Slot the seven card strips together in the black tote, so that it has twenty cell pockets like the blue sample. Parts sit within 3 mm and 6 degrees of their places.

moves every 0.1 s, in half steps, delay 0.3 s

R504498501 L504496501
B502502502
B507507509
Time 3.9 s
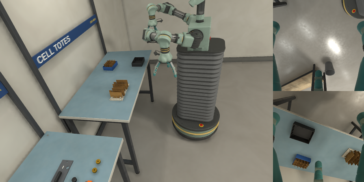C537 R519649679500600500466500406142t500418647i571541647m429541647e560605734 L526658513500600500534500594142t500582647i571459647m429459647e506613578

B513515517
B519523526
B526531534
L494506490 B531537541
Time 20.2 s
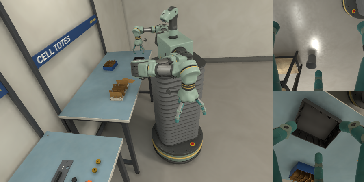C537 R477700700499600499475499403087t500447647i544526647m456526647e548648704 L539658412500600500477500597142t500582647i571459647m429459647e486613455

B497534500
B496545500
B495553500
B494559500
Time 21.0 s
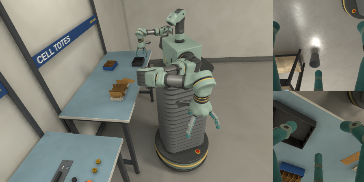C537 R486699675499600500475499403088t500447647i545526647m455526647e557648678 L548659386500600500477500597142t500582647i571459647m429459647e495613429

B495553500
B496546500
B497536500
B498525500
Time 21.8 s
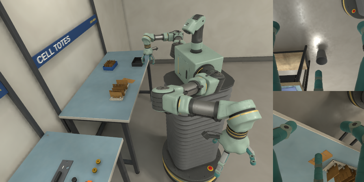C537 R500699633499600500475500403088t500447647i545526647m455526647e570648637 L562659345500600500477500597142t500582647i571459647m429459647e508613389

hold
hold
hold
hold
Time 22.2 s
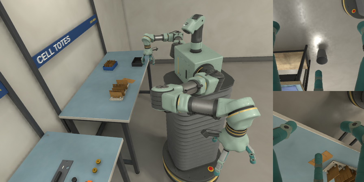C537 R500700634499600499475499403088t500447647i545526647m455526647e571648637 L561658347500600499477501597142t500582647i571459647m429459647e508613389

hold
R501500502500498500500
R496498499500492500500
R491498495500482500500
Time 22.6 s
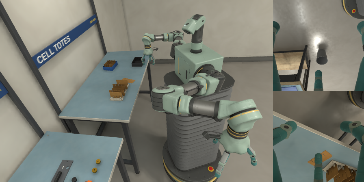C537 R500699633499600500475499403088t500447647i545526647m455526647e571648637 L562658345500600500477500597142t500582647i571459647m429459647e509613388

R483496493500470500500
R477496492500460500500
R473496493500452500500
R471498492500450500500
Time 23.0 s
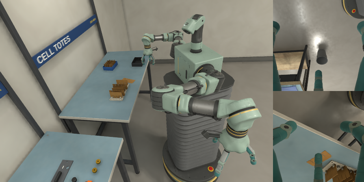C537 R499700633499600499481499402088t500447647i545526647m455526647e569647637 L561658346500600500477500597142t500582647i571459647m429459647e508613388

R472498490502450501500
R472496490502450501500e468492504
R472496490500450500500
R472496490500450500500
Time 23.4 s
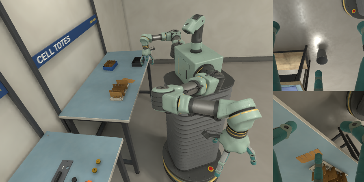C537 R495699632499600499504499400088t500447647i545526647m455526647e565645638 L561658346500600500477500597142t500582647i571459647m429459647e508613388

R472500490500450500500
R473498491500450500500
R471498492499450502500
R473496493501452502500e467496501
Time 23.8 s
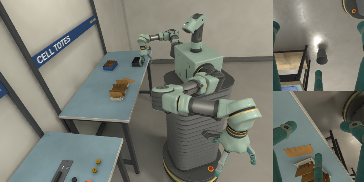C537 R490699631500600499532499405088t500447647i545526647m455526647e560643639 L561658346500600500477500597142t500582647i571459647m429459647e508613388

R473496491502452501500
R472496490502450501500
R472496490500450500500
R469496492500450500500
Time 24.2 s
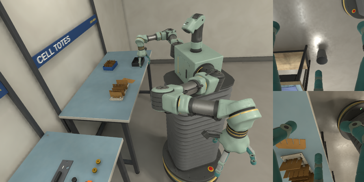C537 R484699630500600499558499419088t500447647i545526647m455526647e555641639 L561658346500600500477500597142t500582647i571459647m429459647e508613388

R471496492500450500500
R471496492500450500500
R473498491500450500500
R472498490500452500500
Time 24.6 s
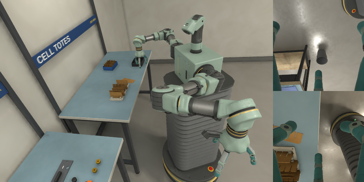C537 R479699628500600500579500438088t500447647i545526647m455526647e549640639 L561658346500600500477500597142t500582647i571459647m429459647e509613388

R472500490502452501500
R470502490502450501500
R468506489500450500500
R466506489499450502500
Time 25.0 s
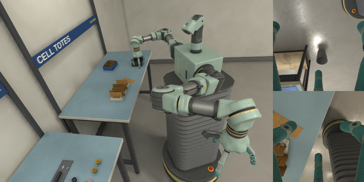C537 R474699627500600500593499464088t500447647i545526647m455526647e544639638 L561658346500600500477500597142t500582647i571459647m429459647e509613388

R465508491499450502500
R465508491499450502500
R465508491500450500500
R466506489500452500500
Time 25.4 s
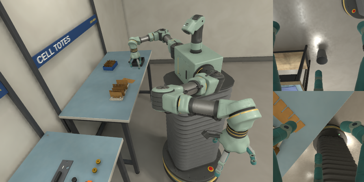C537 R469701625501600500600499492088t500447647i545526647m455526647e538638638 L561658346500600500477500597142t500582647i571459647m429459647e509613388

R466506489500452500500
R466506489500450500500
R463508490499450502500
R465508491499450502500
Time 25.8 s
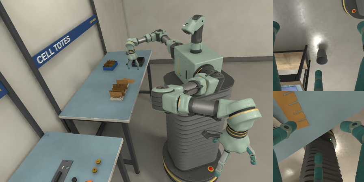C537 R462702624500600500598500521088t500447647i545526647m455526647e532639636 L561658346500600500477500597142t500582647i571459647m429459647e509613388

R466506489500450500500
R466506489502450501500
R466506489502450501500e459500485
R466508489501452502500
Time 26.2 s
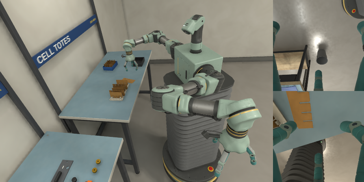C537 R456704622500600499588500548088t500447647i545526647m455526647e526639635 L561658346500600500477500597142t500582647i571459647m429459647e509613388

R466514489499452502500
R468524489500454500500
R472548495500464500500
R482568497500476500500e467514485
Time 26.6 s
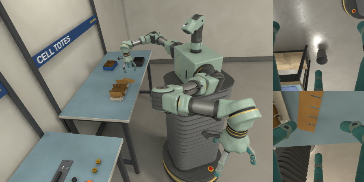C537 R450706621500600500571500571088t500447647i545526647m455526647e519640632 L561658346500600500477500597142t500582647i571459647m429459647e509613388

R492570500
R500558500499494502500
R502534501
R504516499
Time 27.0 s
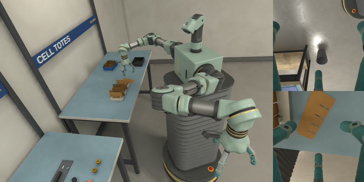C537 R445713619501600500553500585088t500447647i545526647m455526647e514641630 L561658346500600500477500597142t500582647i571459647m429459647e509613388

hold
hold
hold
R501514496
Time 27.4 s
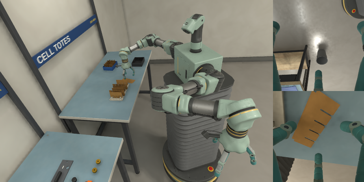C537 R444721620500600500551500586088t500447647i545526647m455526647e512643629 L561658346500600500477500597142t500582647i571459647m429459647e509613388

R502530494
R502542492500498500500
R502542492
R502534494
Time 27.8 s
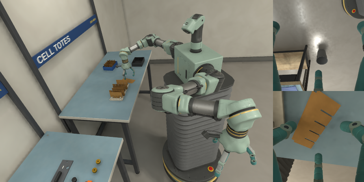C537 R444722619500600500551500586088t500447647i545526647m455526647e512643629 L561658346500600500477500597142t500582647i571459647m429459647e509613388

R501526498
R505514505
R508506515
R524506535
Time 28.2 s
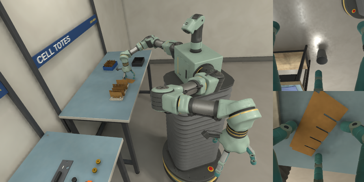C537 R444729618500600500550500587088t500447647i545526647m455526647e510645628 L561658346500600500477500597142t500582647i571459647m429459647e509613388

R536506557m500502500
R547506573m501504500
R550506577500502500500i500501500m500506501
R541506563500508500500m500508501
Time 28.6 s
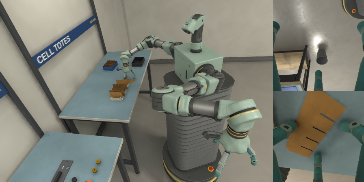C537 R446730621500600500550500587087t500447647i545525646m455524646e511646628 L562658345500600500477500597142t500582647i571459647m429459647e509613388

R530506543501516498500
R517504523501524498500
R510504509500528500500
R508504502500530500500
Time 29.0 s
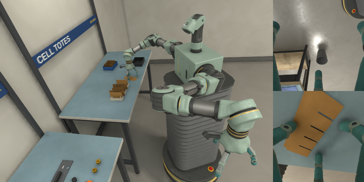C537 R452730631500600500552500585087t500447647i545525646m456527646e517644631 L562658345500600500477500597142t500582647i571459647m429459647e509613388

R507504498500532500500m496493499
R507504498500532500500t500501500m496493499
R505504495500532500500
R505504495500532500500m496493500
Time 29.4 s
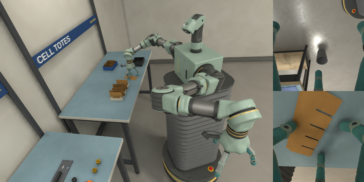C537 R453730633500600500565500576088t500447647i545525646m458532647e518644632 L561658345500600500477500597142t500582647i571459647m429459647e508613388

R505504495500532500500i499501500
R505504497500532500500m497496501
R505504497500532500500
R505504497500532500500m503504501
